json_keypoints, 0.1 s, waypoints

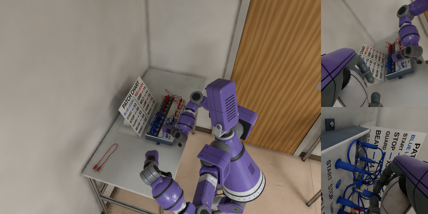R 511 -79 124, 41 -81 -42, 89 46 0, 1, tips 18 34 106, 19 56 108, 7 45 64, -10 42 57. L 288 381 415, 16 -22 -96, -59 76 -27, 10, tips 18 -29 106, 18 -65 107, 6 -43 75, -10 -40 66. Base. Camera -127 892 1466, 42 -57 -70, -81 -59 -1
{"right": {"points": [461.6, 17.6, 174.4, 502.0, -84.2, 124.2, 520.6, -74.7, 124.2], "thumb": [18.1, 34.3, 106.2], "index": [18.6, 55.8, 108.0], "middle": [6.7, 44.7, 63.7], "ring": [-10.3, 42.5, 56.8]}, "left": {"points": [268.4, 407.1, 530.7, 279.2, 392.7, 411.1, 296.9, 369.5, 419.3], "thumb": [17.8, -29.1, 106.3], "index": [17.7, -65.5, 107.5], "middle": [6.2, -43.3, 74.6], "ring": [-9.9, -40.3, 65.7]}, "base": [0.0, 0.0, 0.000]}

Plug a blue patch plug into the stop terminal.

{"right": {"points": [458.8, 18.2, 150.0, 499.2, -83.5, 99.8, 517.6, -74.1, 99.8], "thumb": [18.5, 37.7, 104.3], "index": [19.2, 51.8, 105.9], "middle": [6.6, 44.7, 63.5], "ring": [-10.3, 42.5, 56.7]}, "left": {"points": [269.1, 407.0, 531.3, 279.5, 392.9, 411.6, 297.1, 369.8, 419.7], "thumb": [17.2, -28.7, 106.3], "index": [17.3, -65.2, 107.5], "middle": [6.2, -43.6, 74.1], "ring": [-9.9, -40.6, 65.3]}, "base": [0.5, 1.1, 0.000]}
